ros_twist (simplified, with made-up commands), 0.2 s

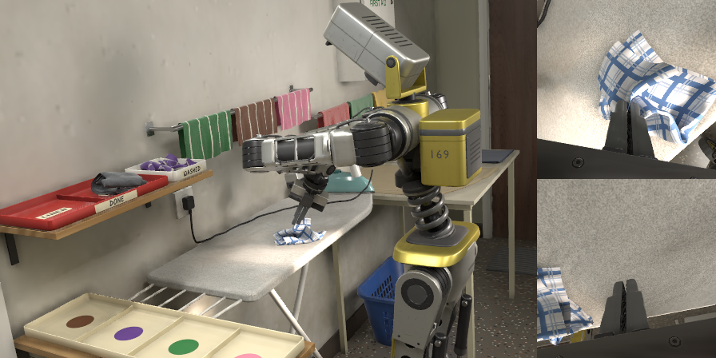R 473 -191 940, -20 0 -98, 0 -100 -1, 2. L 416 -23 942, 50 5 -87, -80 -36 -48, 2. Base. Camera -519 1483 1513, 55 -80 -24, -84 -54 -10

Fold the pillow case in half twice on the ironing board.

right_twist: {linear: {x: 0.000, y: 0.000, z: 0.000}, angular: {x: 0.00, y: 0.00, z: -0.04}}
right_gripper: {position: 0.006}
left_twist: {linear: {x: 0.000, y: 0.005, z: 0.012}, angular: {x: -0.04, y: 0.03, z: 0.07}}
left_gripper: {position: 0.000}
cmd_vel: {linear: {x: 0.000, y: 0.000}, angular: {z: 0.00}}
